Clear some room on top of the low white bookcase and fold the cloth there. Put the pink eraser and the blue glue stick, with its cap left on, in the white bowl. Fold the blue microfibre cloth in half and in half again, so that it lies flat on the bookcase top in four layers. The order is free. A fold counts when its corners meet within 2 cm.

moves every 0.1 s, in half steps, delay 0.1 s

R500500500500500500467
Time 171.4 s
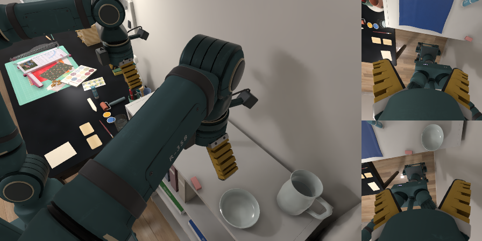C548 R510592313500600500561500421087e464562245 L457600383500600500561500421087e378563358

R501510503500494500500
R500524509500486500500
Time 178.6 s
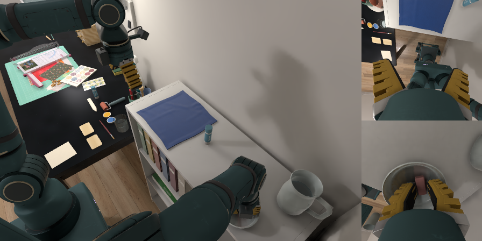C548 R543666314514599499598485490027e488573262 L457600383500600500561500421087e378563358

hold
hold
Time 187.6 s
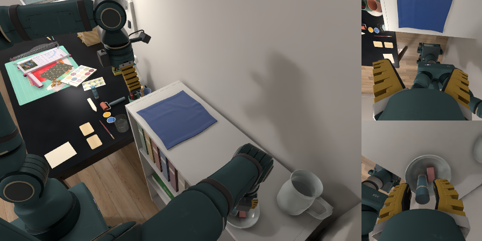C548 R537652315500600501599500487045e484570258 L457603385500600500552500415083e378563358

R484444521498490499500 L497544526502536501470
R469466535500482500500 L497544526500536500500
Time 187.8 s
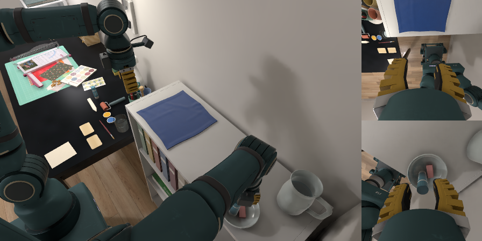C548 R537645316500600500599500488045e482569257 L457608388500600501541501409049e378563359

R459488548500476500500 L499544527501536498500
R452502558501474498500 L499544527503538499500
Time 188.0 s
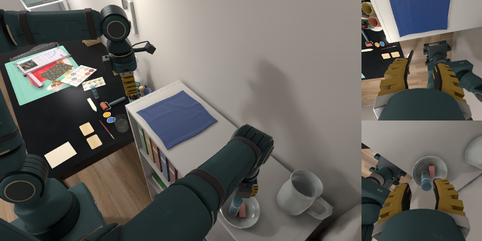C548 R534641319501600500600499494045e481569257 L457612391500600501529501404048e378563360

R447506562501476498488 L498546529503538499500
R448510560501476498500 L497544526502538501500
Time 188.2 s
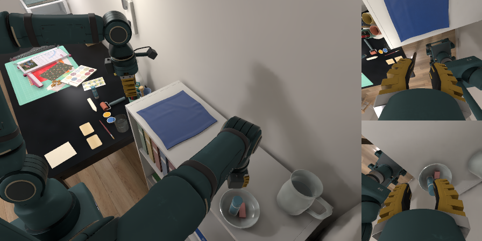C548 R529641325501600500600499503045e480568259 L457617394501600502516502401035e378563360

R448514560501474498500 L497544526500538500500
R449518558501476498500 L499544527501536498500
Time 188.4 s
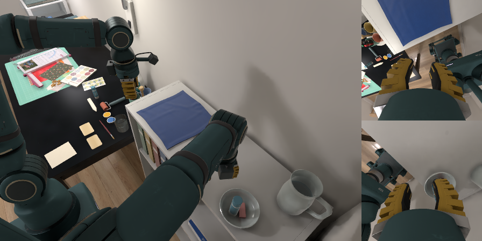C548 R523642331502600501599498512045e480568262 L456621396501600502502502400035e379564361

R449518558501478498500 L499544527501536498500
R448518560501478498500 L497544526503536499500
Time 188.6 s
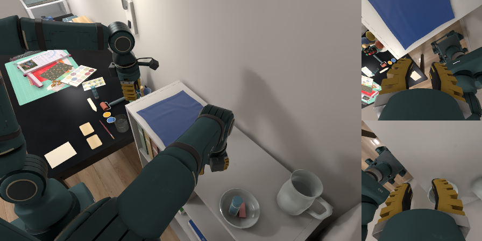C548 R518644337502600501598498521035e480569265 L456626399501600502489502401035e380564362

R447520562500478500500 L497546526503538499500
R447520562500478500500 L498544529503538499500
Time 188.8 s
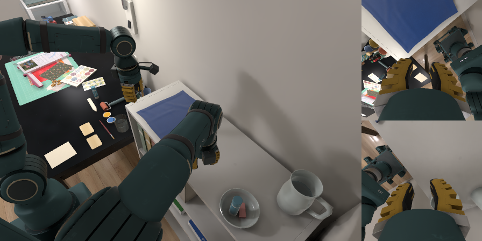C548 R513645343503600501596497528035e481569269 L456631402502600502476503403035e381565364

R450518561501480498500 L498544529502536501500
R447518562501478498500 L497544526502536501500
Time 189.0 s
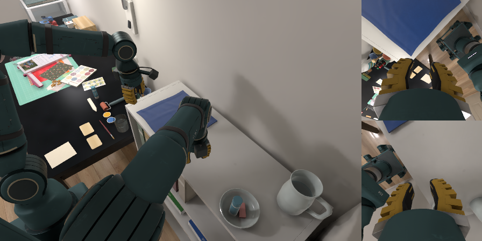C548 R507648350503600501593497536035e481570273 L456635405502600503463503407035e382565365

R447518562501478498500 L497544526501536498500
R448520560501478498500 L499544527501538498500
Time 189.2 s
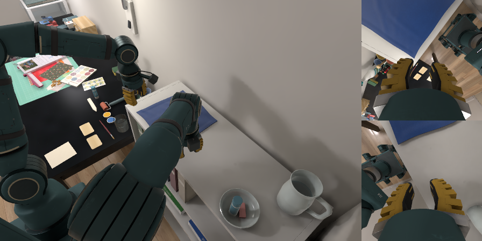C548 R503649354503600502591496541035e481572278 L456639407502600503454503411035e384566367

R450520561501480498500 L499544527503536499500
R453522556501480498500 L499538522503538499500
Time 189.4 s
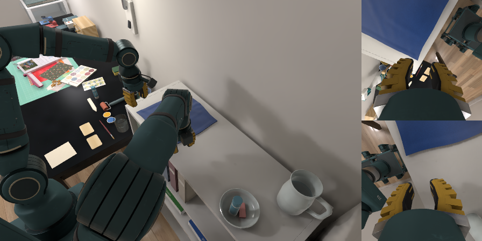C548 R498651361504600502588496548035e481573283 L455643410503600503443504418035e385567369

R459526548501484498500 L497534517502536501500
R463530541500490500500 L498540515500528500500
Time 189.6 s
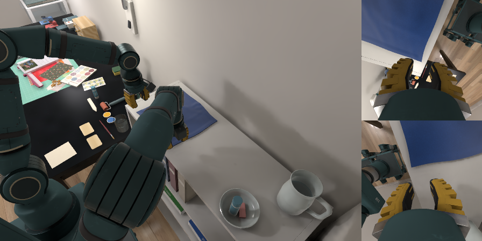C548 R491654368504600502583495556035e480575289 L455649413504600503430505429035e386568371

R468534537 L500552516501518498500
R477532528 L499554513500508500500
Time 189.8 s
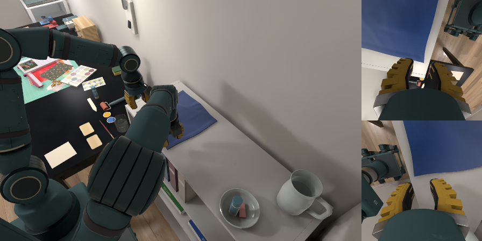C548 R487657373504600503580495559035e480577293 L455653414504600503422505437035e388569372

R486524517 L498544508
R493512505 L499524502
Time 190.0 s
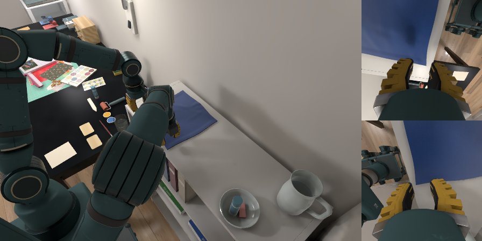C548 R485660376504600502580495559035e479579297 L455659416504600503420505440035e390570375

hold
hold
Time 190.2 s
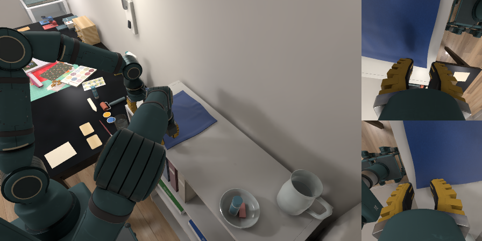C548 R484662377504600503580495559035e479579298 L455662416504600503420505440035e391571376

hold
R500516500 L500516500
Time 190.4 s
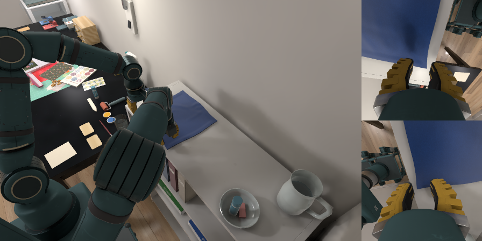C548 R484662377504600503580495559035e479579298 L455662416504600503420505440035e391571376

R499532502 L498532499
R499540502 L499542502
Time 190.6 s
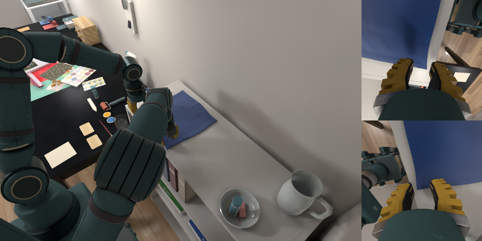C548 R484664377504600503580495559035e479579298 L455664416504600503420505440035e391571376

R501536503 L501536503
R501522498 L500522500
